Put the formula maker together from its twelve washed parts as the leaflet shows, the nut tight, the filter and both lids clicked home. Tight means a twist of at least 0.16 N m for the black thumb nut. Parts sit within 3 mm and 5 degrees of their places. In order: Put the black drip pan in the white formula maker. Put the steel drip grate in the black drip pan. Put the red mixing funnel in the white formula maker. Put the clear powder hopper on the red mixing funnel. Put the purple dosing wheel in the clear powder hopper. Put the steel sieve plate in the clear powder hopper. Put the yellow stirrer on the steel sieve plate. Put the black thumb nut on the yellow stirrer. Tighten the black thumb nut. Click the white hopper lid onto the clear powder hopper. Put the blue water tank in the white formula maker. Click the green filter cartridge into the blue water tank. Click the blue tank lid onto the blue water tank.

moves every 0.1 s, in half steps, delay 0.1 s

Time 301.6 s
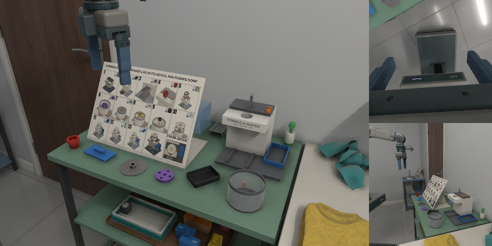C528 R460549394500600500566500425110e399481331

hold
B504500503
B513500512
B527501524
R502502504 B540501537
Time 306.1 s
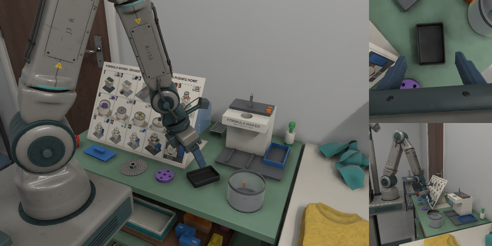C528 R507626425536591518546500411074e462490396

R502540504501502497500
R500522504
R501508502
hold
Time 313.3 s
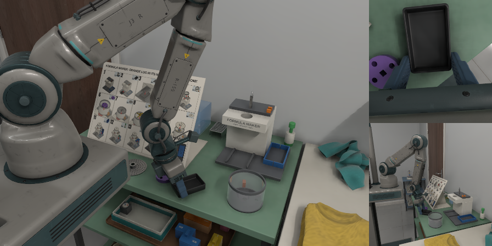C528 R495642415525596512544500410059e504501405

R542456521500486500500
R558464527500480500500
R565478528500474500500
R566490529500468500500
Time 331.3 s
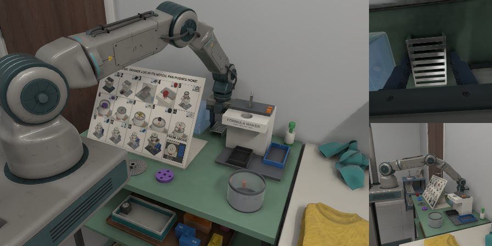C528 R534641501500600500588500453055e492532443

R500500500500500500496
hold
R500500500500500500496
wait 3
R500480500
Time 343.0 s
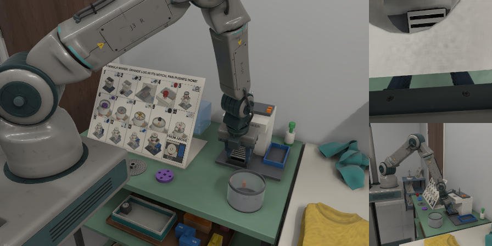C528 R542635444514595527589500455051e507502396

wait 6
R500500500500500500514
R500500500500500500513
hold
hold
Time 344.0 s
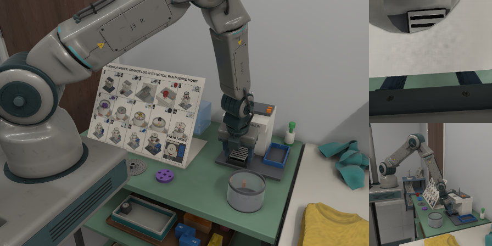C528 R542635444514595527589500455064e507502396

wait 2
R494486487
R483470475498500501500
R466452459493500504500
R450444454489500505500
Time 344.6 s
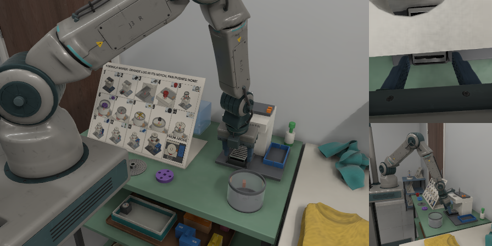C528 R541632442514595527589500455064e506499394

R435440459486500507500
R423446467484500508500
R414458480484500508500
R409470492484500508500
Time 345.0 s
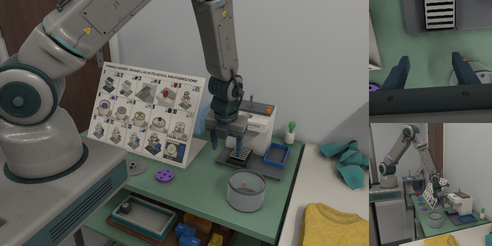C528 R528621433509598518589500455064e495485394

R405480503485500510500
R407486511486500507500
R405492516487500506500
R405494521489500505500
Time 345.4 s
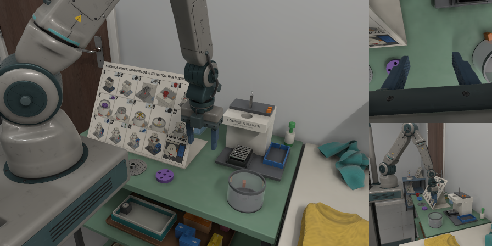C528 R509616433504600508589500455064e484477403

R404494523492500506500
R406494527491500504500
R405496530
R407498533496500502500
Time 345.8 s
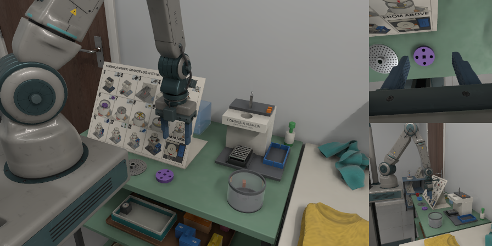C528 R490615438501600501589500454064e472473413

R409498532
R409498532
R410500534
R411500536
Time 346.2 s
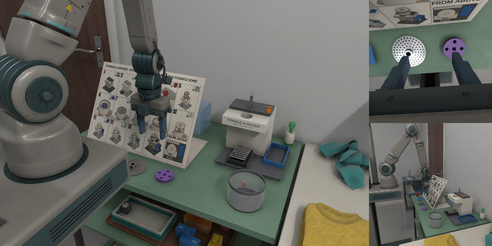C528 R471614445500600500589500454064e460472422

R412500539
R413500541501500502503
R412500542
R413502541
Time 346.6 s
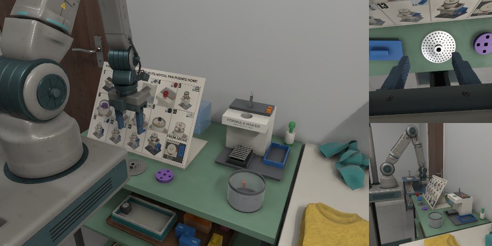C528 R453614453500600500589500454064e447471429

R412502539500500500495
R411504540
R410504539
R412508538
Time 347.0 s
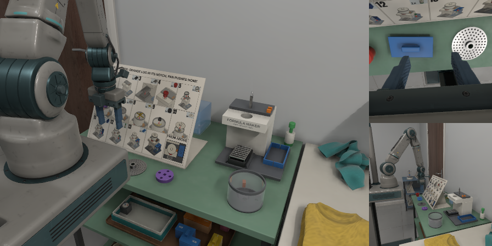C528 R435615461500600500589500454062e434473434

R412514535
R411522533
R414530530
R420536527
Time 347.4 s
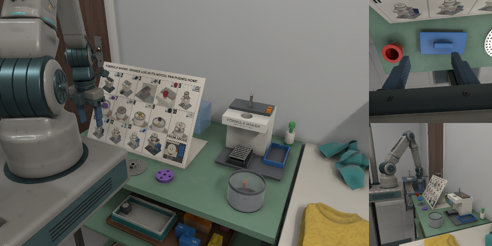C528 R415618470500600500589500454062e417478440

R431536523
R443532520
R458524514
R469516509
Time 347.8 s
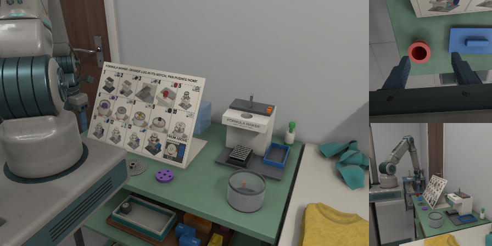C528 R401626474500600500589500454062e408485445

R483508506
hold
R500500500
hold
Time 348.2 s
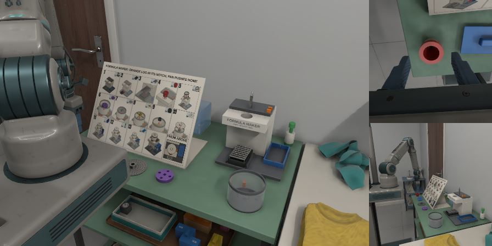C528 R398627475500600500589500454062e406486446

R502500499500498500503
R501508497
R500516496500500500496
R499528494
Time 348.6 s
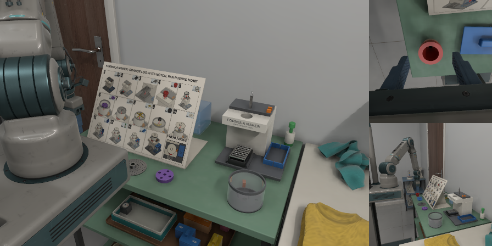C528 R398628475500600500589500455065e406486446

R500536496500500500497
R501536497
R501530497
R500522500
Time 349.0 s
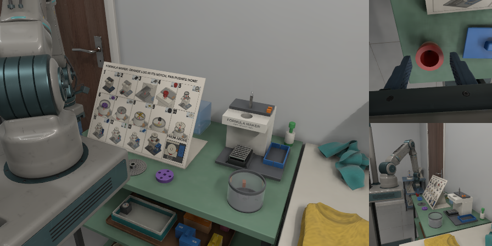C528 R398635474500600500589500455058e405491450

R500516500
hold
hold
hold
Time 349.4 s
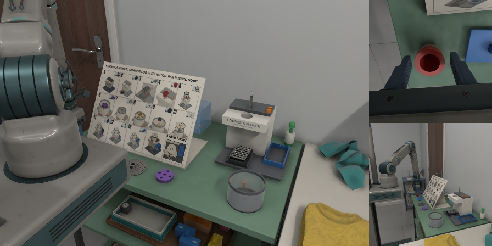C528 R398638474500600500589500455058e404494452

R502500499500500500496
hold
R500500500500500500496
hold
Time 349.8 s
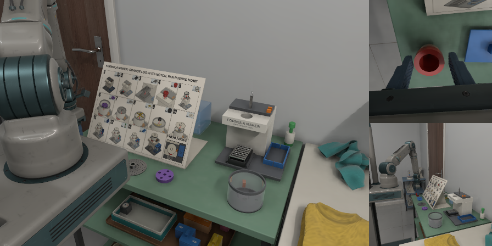C528 R398638474500600500589500455050e404494452

R500500500500500500496
hold
R500500500500500500496
hold
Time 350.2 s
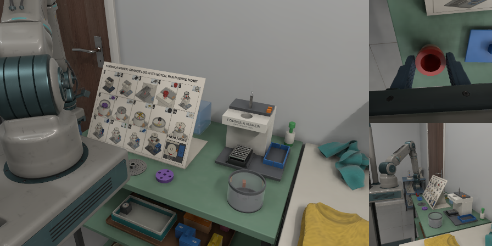C528 R398638474500600500589500455044e404494452

R500500500500500500496
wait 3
R502480499
R504458498
R511428499
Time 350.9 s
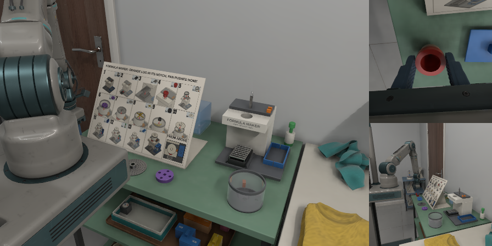C528 R398635474500600500589500455044e405491449

R521410496
R539410489e553428444
R561424483
R575442480
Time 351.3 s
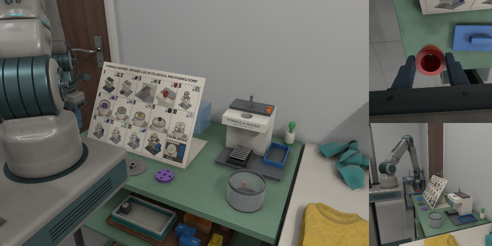C528 R404618472500600500589500455044e414477439

R580452478
R588460474
R595462475
R597466474
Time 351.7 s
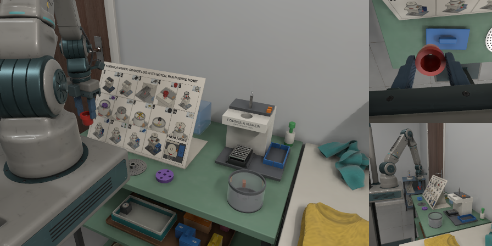C528 R418610468500600500589500455044e424471432

R594470473
R594474469
R593476467
R594476464500500500500
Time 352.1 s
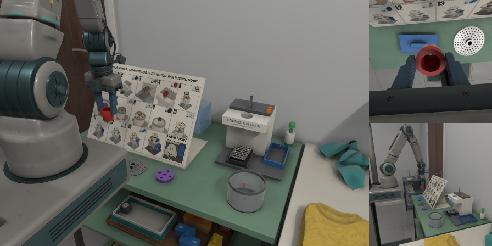C528 R440603462500600500589500455044e438465421

R594476464
R594476464
R594478464
R593482462
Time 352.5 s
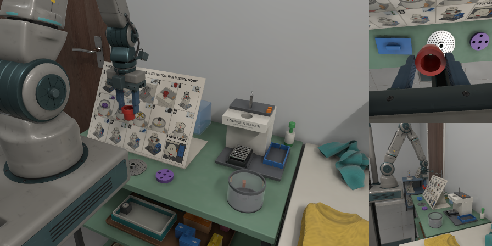C528 R457598455499600500589501455044e444463414

R595484461
R597484465
R598484469
R596486472
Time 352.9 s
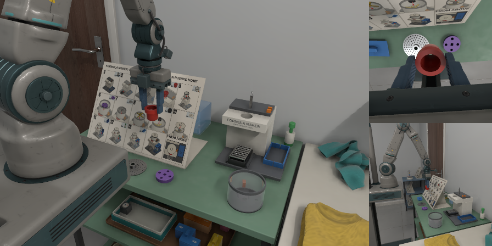C528 R476595447499600500589501455044e452462407

R594486473
R595486475
R598486477
R603488482
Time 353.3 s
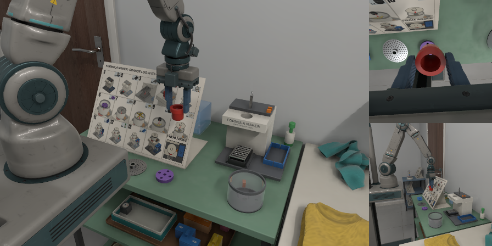C528 R496592442499600500589501455044e459463404

R604488488
R601490496
R599492502
R598494511
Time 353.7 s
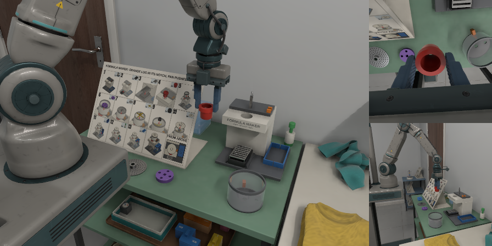C528 R517589439499600500589501455044e469467403

R594498522
R589508540
R581518554
R564524555
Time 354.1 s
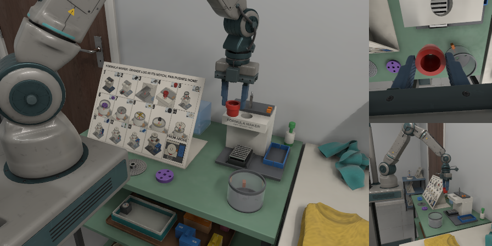C528 R536589443499600500589501455044e480475406

R547524550
R531520540
R520516530
R511508517
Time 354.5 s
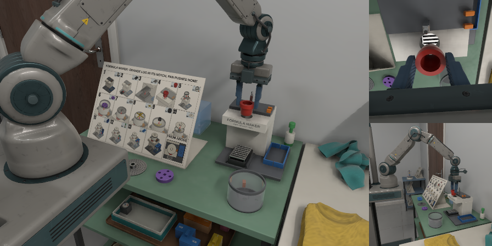C528 R547594454499600500589500455044e488485413

hold
hold
hold
hold
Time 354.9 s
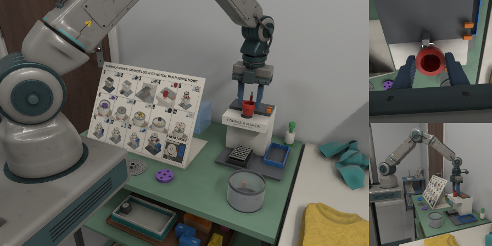C528 R549595456500600500589500455044e489487414

R497502499
R496504500
R496506500
R496504500
R497504499
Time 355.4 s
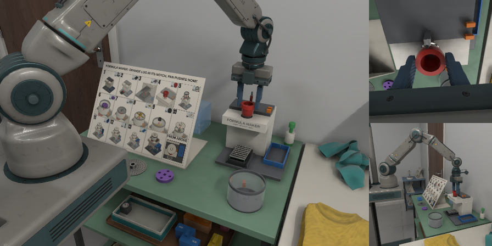C528 R548596456500600500589500455044e489487415

R498504501
R500506500
R500506500
R500504500
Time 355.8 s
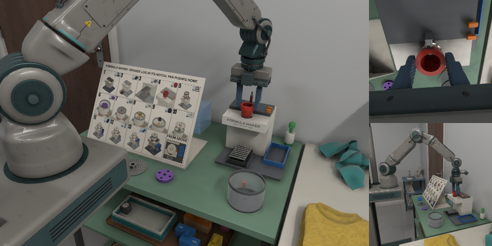C528 R548597456500600500589500455044e489487415

R500504500
R500504500
R500506500
R497506499
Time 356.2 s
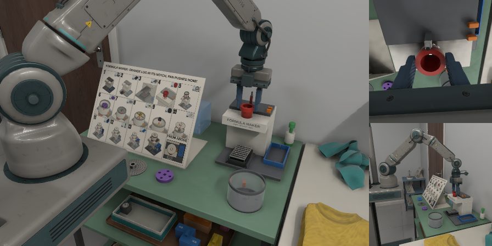C528 R548598456500600500589500455044e489488415

R497508499
R498508501
R500510500
R500510500
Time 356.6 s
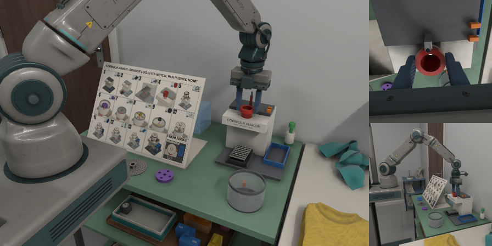C528 R548599456500600500589500455044e489488415

R498508501
R498508501
R498508501
R498508501
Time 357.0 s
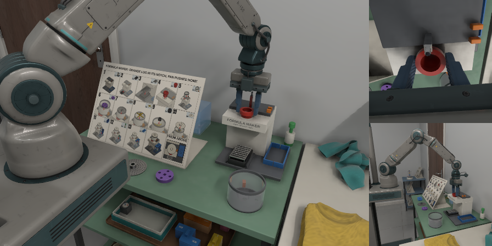C528 R548601456500600500589500455044e490489416

R498508501
hold
R498504501
R498502501
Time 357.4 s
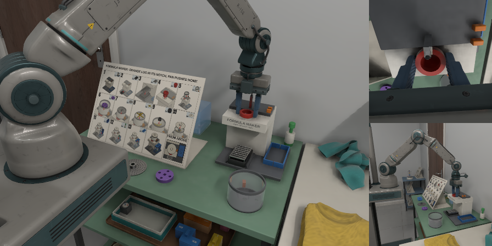C528 R548602456500600500589500455044e490490416

hold
R498502501
hold
R497502499
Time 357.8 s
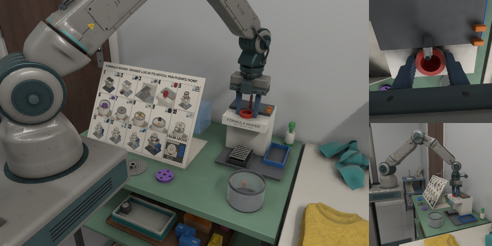C528 R548603456500600500589500455044e491490416

R497502499
R498502501
R498500501
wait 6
R497502499500500500514
hold
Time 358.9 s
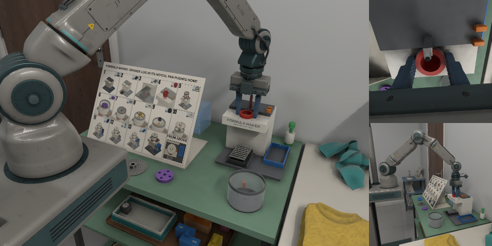C528 R548603456500600500589500455044e491490416

R500502500
hold
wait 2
R502482499
R501462493500498500518
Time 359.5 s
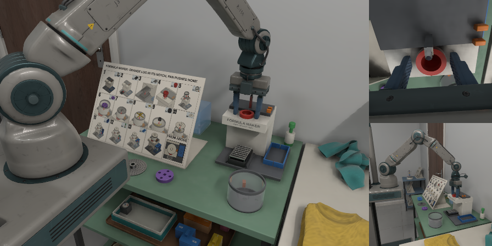C528 R547603456500600500589500455058e490490416

R498452474500490500500
R494460452500480500513
R495474440500472500500
R495486440500468500510
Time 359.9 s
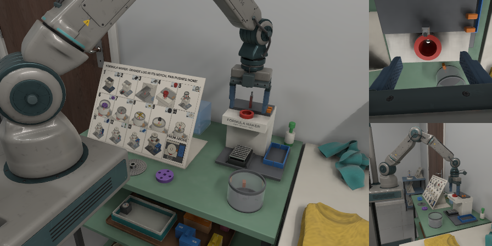C528 R547595451500600500592500461088e488485411

R495494442501466502500
R495496442501464502504
R495498440500464500500
R494504438500466500504
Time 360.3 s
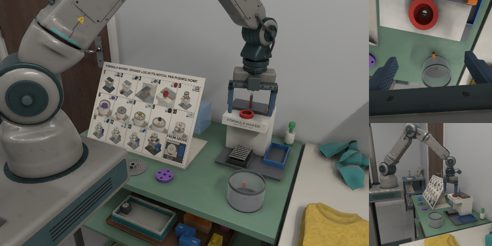C528 R546593437499600500599501488102e487479400

R495512440500466500500
R495522440500466500500
R495530440500464500500
R494536438500466500504
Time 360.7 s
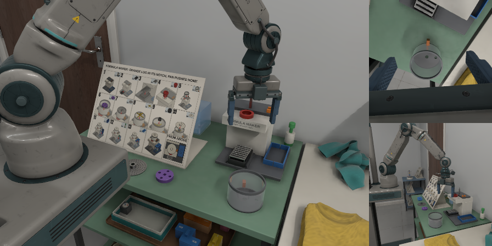C528 R544596425500600500599500512106e489478392

R494544438500466500500
R491554437500466500500
R492564444500470500500
R491572451500476500500
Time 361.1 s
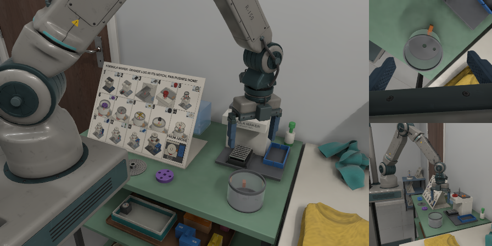C528 R543606412500600500593500536110e493481385

R494572465500484500500
R496564479500490500500
R497550490499494498500
R499536494499496498500
